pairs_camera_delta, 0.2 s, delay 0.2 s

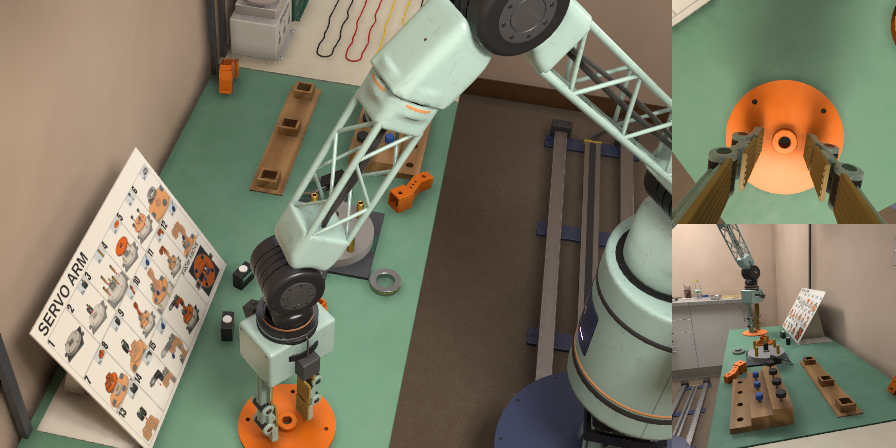R -79 309 1535, -4 71 70, 79 -41 46, 56. Base. Camera 1339, 4 -71 -71

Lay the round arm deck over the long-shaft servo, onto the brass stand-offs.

position x=+0 y=+2 z=+1 rotation rx=-0.1 ry=-0.1 rz=+0.1
